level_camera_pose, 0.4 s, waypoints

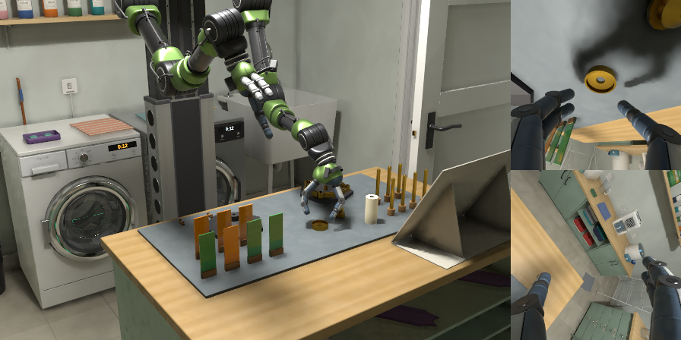R 19 279 1197, 40 59 -70, -7 -74 -67, 126, tips 0 -75 146, 12 74 147, -12 74 147. L 184 660 1529, -24 87 -43, 94 11 -32, 62, tips 0 40 145, 12 -39 147, -12 -38 147. Base. Camera 1573, -1 32 95, 100 2 0
R505570549540559430493426433126t500500500i500500500m500500500 L546665632476587457594511468062t500500500i500500500m500500500 B500500500

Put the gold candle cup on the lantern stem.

L546674633475587457594510467062m500499500
